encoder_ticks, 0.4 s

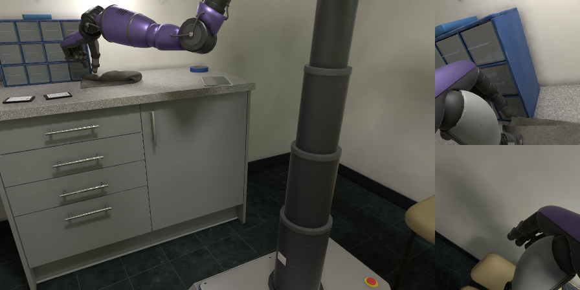R joints 69 5 -66 109 34 -114 77, 660 79 1328, 0 0 -100, 100 0 0, 168, tips 26 -18 216, 37 182 218, 7 183 219, -22 184 213, -49 181 180. L joints -22 10 133 79 36 -51 -9, -505 1057 995, 11 40 -91, 55 -79 -28, 19, tips 26 -50 217, 28 -114 219, 11 -76 130, -17 -71 116, -37 -68 104. Torso joints 759. Camera -663 -636 1231, 43 82 -39, 89 -46 0
2839,2107,1298,3286,2435,749,2927,168,26,-18,216,37,182,218,7,183,219,-22,184,213,-49,181,180,1797,2158,3563,2951,2462,1467,1940,19,26,-50,217,28,-114,219,11,-76,130,-17,-71,116,-37,-68,104,759

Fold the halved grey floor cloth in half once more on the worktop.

2838,2107,1298,3286,2435,749,2928,168,26,-18,216,37,182,218,7,183,219,-22,184,213,-49,181,180,1811,2115,3573,3073,2451,1378,1980,35,26,-39,217,28,-125,219,10,-76,130,-17,-71,115,-37,-68,104,759
